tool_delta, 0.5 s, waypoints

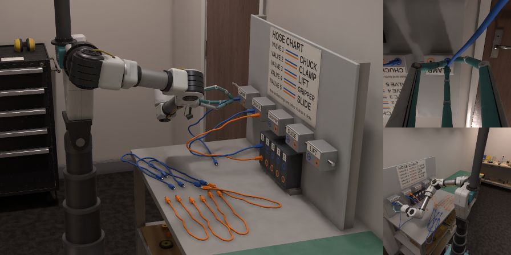R 167 810 2550, 95 13 28, -18 -49 85, 14, tips 0 -7 200, 23 13 200, -6 3 200. Base. Camera 1025, 0 34 94, 100 -1 0

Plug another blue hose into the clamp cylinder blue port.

R488503492500500501498t500500500i500500500m504500499
